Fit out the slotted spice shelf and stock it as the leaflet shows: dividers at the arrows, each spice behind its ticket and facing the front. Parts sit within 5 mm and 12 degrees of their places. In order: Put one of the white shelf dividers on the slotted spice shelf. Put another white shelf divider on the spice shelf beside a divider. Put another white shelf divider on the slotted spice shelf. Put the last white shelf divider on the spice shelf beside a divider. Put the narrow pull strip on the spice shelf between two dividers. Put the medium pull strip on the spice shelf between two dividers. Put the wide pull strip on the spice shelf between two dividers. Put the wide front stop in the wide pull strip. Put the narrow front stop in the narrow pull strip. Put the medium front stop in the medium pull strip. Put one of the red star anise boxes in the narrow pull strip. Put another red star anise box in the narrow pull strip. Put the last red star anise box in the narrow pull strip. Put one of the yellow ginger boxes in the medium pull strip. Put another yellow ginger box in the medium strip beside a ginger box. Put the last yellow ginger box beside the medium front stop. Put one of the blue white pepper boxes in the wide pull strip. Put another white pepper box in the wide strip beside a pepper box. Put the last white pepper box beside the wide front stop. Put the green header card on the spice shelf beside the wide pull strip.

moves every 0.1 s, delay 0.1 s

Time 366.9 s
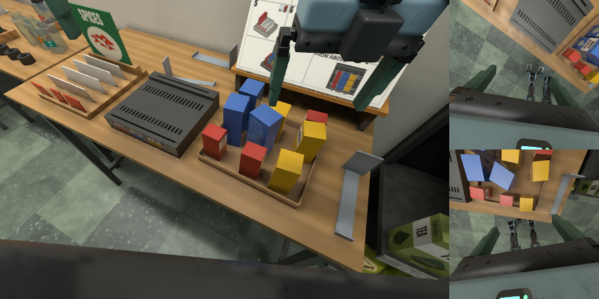C554 R535542308500600500600500492110e602522290 L434528327499600499600501492110e382508283

hold
B500501500
B501503499
B502506497
B503509495
B504512494
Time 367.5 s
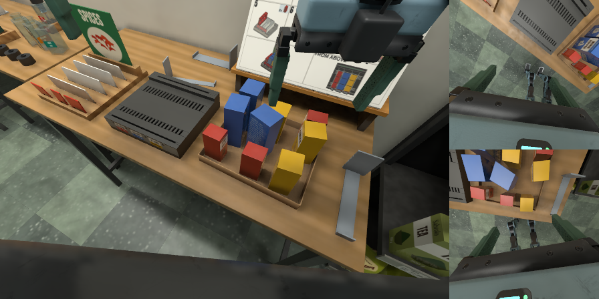C554 R535542308500600500600500492110e601522290 L434528327498600499600501492110e382508283

B504515493
B505518492
B506520490
B507523489
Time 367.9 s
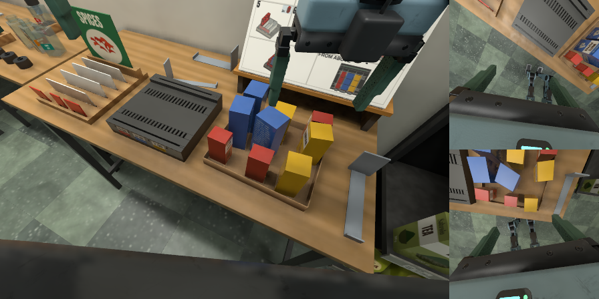C554 R535542308500600500600500492110e601522290 L434528327498600499600501492110e382508283

B508525488
B508527487
B509529486
B510531485
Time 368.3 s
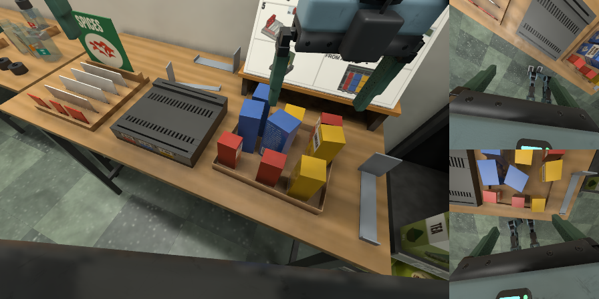C554 R535542308500600500600500492110e602522290 L434528327499600499600501492110e382508283

B510533484
B510535483
B511536483
B512537482
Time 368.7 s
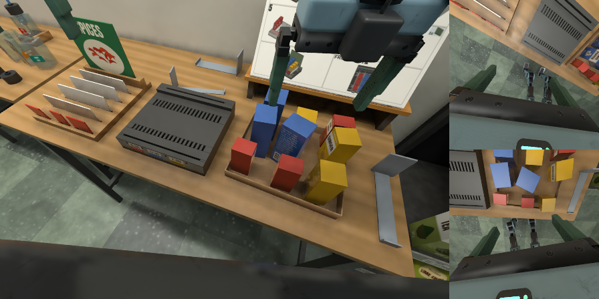C554 R535542308500600500600500492110e602522290 L434528327498600499600501492110e382508283

B512537482
B512538482
B512538482
B512539481
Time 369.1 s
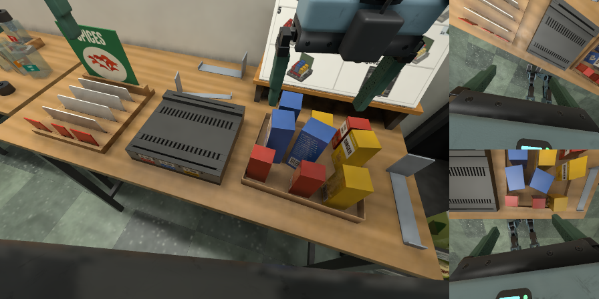C554 R535542308500600500600500492110e602522290 L434528327499600498600501492110e382508283

B512539481
B512538481
B512537482
B511537482
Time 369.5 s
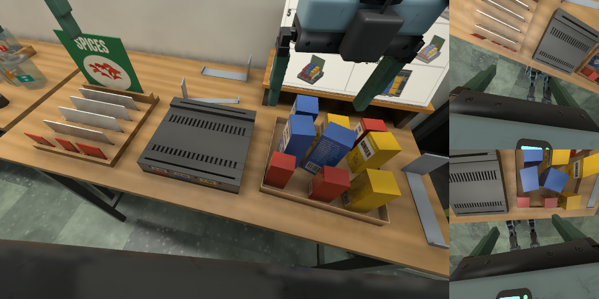C554 R535542308500600500600500492110e602522290 L434528327499600499600501492110e383508283

B511536483
B511535483
B510533484
B509532485
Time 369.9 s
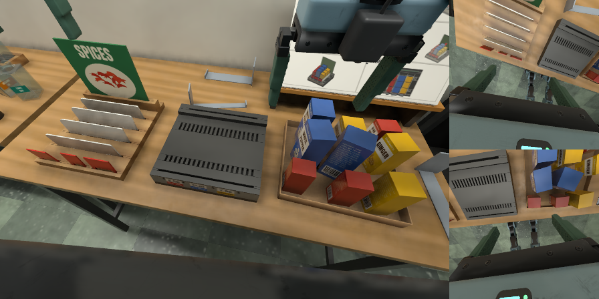C554 R535542308500600500600500492110e602522290 L434528327499600499600501492110e383508283

B509530486
B509528486
B508525487
B507523489
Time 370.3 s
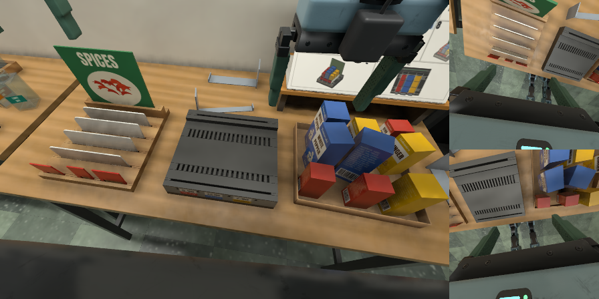C554 R535542308500600500600500492110e602522290 L434528327499600499600501492110e383508283

B506521490
B506518491
B505516493
B504513494
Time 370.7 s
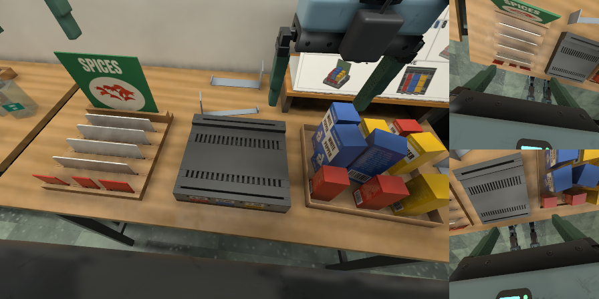C554 R535542308500600500600500492110e602522290 L434528327499600499600501492110e383508283

B503510495
B502507497
B501504498
hold
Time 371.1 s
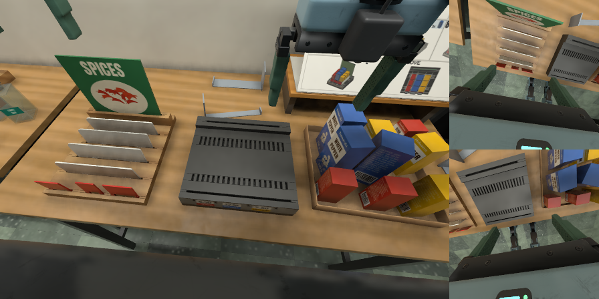C554 R535542308500600500600500492110e602522290 L434528327499600498600501492110e383508283

hold
R505500500500502500500 L500501499500498500500
R510501501500505500495e511495493 L499504498500496500494e497498496
R517501501500508500500e519490487 L499506498500494500500
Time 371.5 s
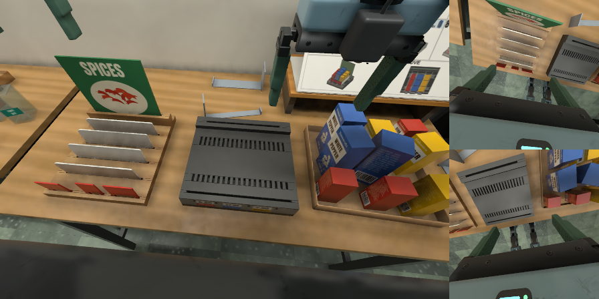C554 R535542308500600500600500491110e602522290 L434528327499600499600501493110e382508283

R525501502500510500492e524488482 L499507497500492500489
R532502503500513500500e529487477 L498510496500489500500e494503495
R537501503500516500494e531485472 L497512495500486500493
R540501503500518500500e531485469 L497514495500485500500
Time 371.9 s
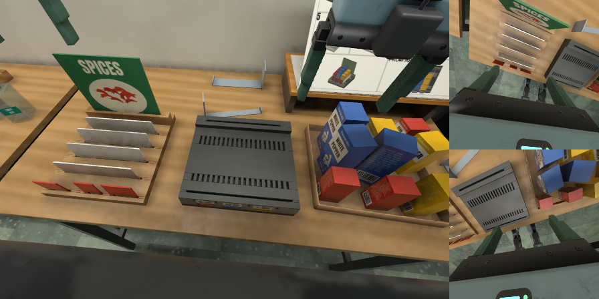C554 R546542308500600500597500475098e612517282 L433531326499600498600501506098e380508281

R541503503500518500494e528489469 L497516494500484500493
R541501504500518500500e525489469 L497514495500484500500
R541502504500518500494e522495472 L497515495500484500493
R541501504500518500500 L497515494500484500500
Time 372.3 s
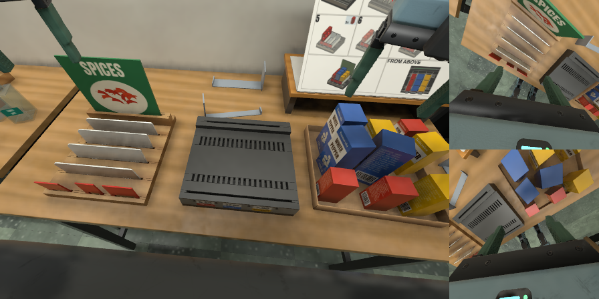C554 R564544310500600500586500450086e625512268 L432538323499600498595501530084e377511279

R541502504500518500494 L497515494500484500493
R541503504500518500500 L497514494500484500500
R541503504500518499494 L498514494500484499494
R541503504500518499500 L498514495500484499500
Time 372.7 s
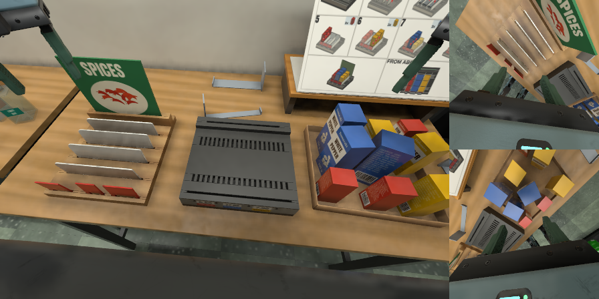C554 R582545312499600500569501428074e633515258 L431545321499600498585501552070e374514276

R541503503500518500494e511505482 L497515495500484500493
R542503503500518500500 L497515495500484500500
R542503504500518499493 L497514494500484500493
R541503504500518499500 L497515494500484500500
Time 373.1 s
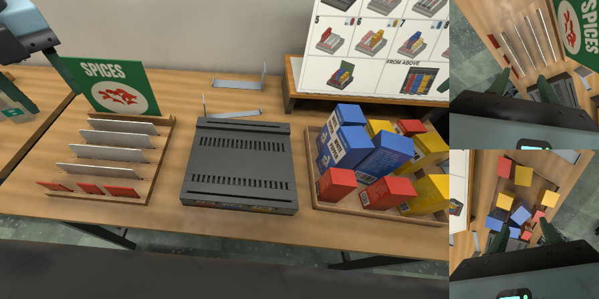C554 R601546313499600500547500412062e638518251 L430552318500600498569501572057e371517274

R541503504500518500493 L496515495500484500493
R542505505500518500500 L497515494499484500500
R544509505500517499493 L498514494500484500493
R545515505500516499500e504505491 L497514494500484500500
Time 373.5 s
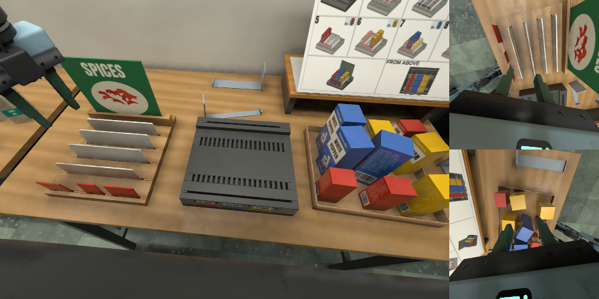C554 R619548315499600500520500402048e641521246 L429559316501600498550501587043e369520271

R544521506500515500494 L497515494500485500493
R541527506501512500500 L497518494500484500500
R537532506501509499495 L497522494500484500496
R533536505500507499500 L497528494500487500500
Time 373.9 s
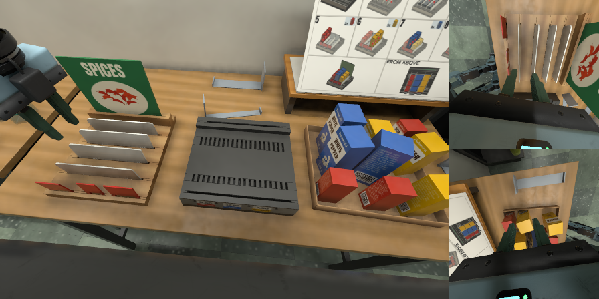C554 R639557317499600500498500400035e642525243 L428566313501600499527501596029e366523269

R528537505500505499497 L498533494500490500500e495508493
R521533505 L499531496500493500500
R516527504 L499525498
R511520503 L500518498500499500500
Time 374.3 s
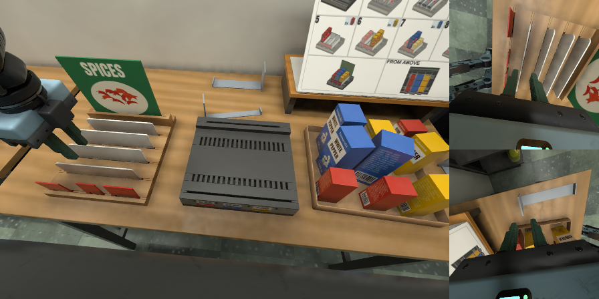C554 R651572319500600500490500400027e643529243 L427579311501600499510501599025e365527266

R506513502 L500512498500499499503
R503506501
R501501500500500500503 L500502500500500500497
L500500500
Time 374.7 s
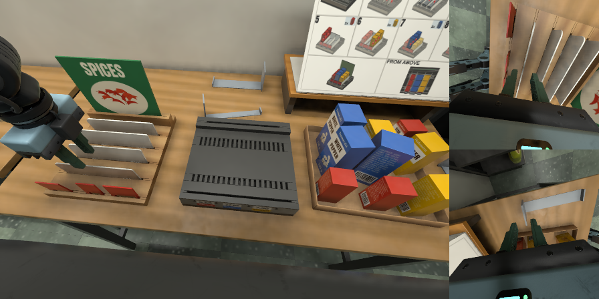C554 R655579320500600500490500400027e643531244 L427584310502600499509501600028e364529265

R499500500500500500496
hold
R500500500
hold
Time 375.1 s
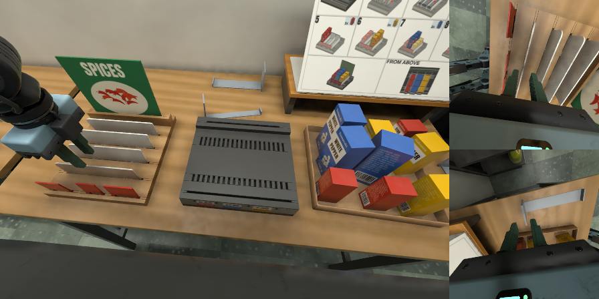C554 R655579320500600500490500400026e643531244 L427584310502600499509501600024e364529265

hold
L500504500500500500503
L500509500
L500514500500500500495
L500518500500500500493
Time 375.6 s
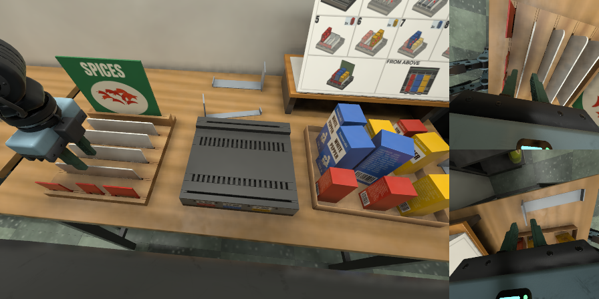C554 R655579320500600500490500400026e643531244 L427587310502600499509501600027e364530266

L500519500
L499518500
L499514500
L500510499
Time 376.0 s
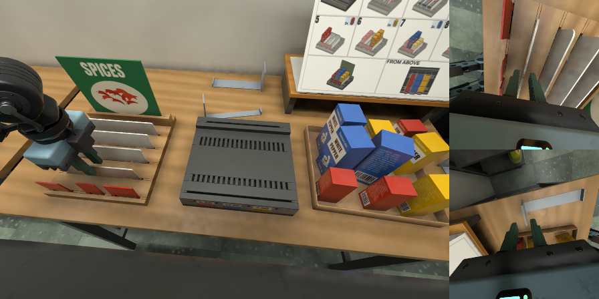C554 R655579320500600500490500400026e643531244 L427595310502600499509501600020e364532266

hold
hold
hold
L500500500500500500480
hold
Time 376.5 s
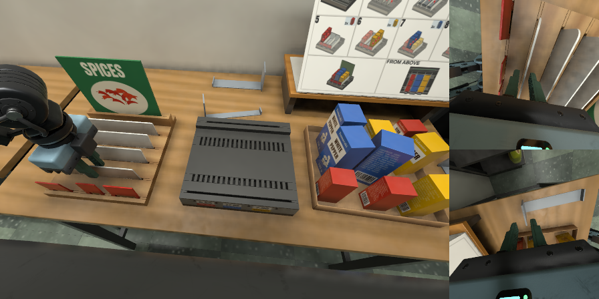C554 R655579320500600500490500400026e643531244 L427597310502600499509501600020e364533266

hold
hold
hold
hold
L500495499
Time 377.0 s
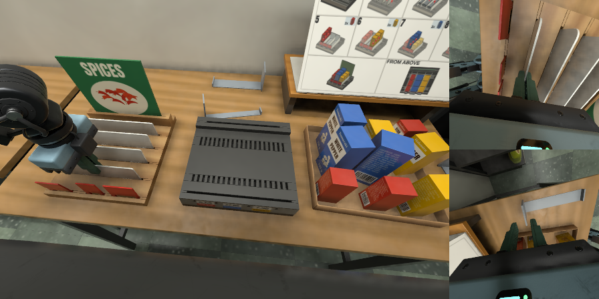C554 R655579320500600500490500400026e643531244 L427597310502600499509501600002e364533266

L500490499
L500486499499500501500
L500483499
L502477500e501490501
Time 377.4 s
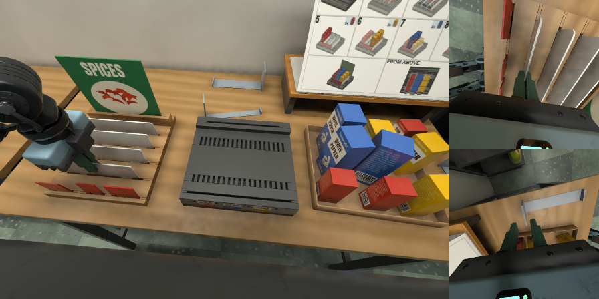C554 R655579320500600500490500400026e643531244 L427593310501600498509501600002e364532266

L504471500
L509466501500498500500
L516465501499495500500
L526473501500490500500e514483519
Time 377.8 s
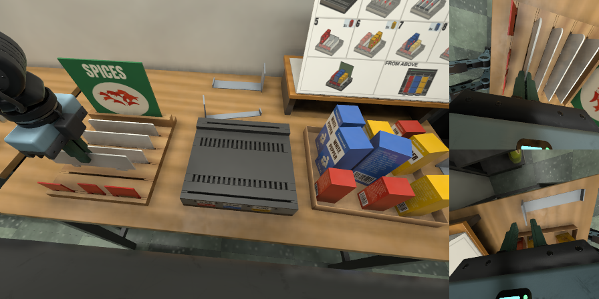C554 R655580321500600500490500400026e643531245 L429582310501600498508502600002e365529268

Re500500499 L534486501500485500500
L537495501500483500500e522487527
Re500496499 L537498503500483500500
L536502502500483500500
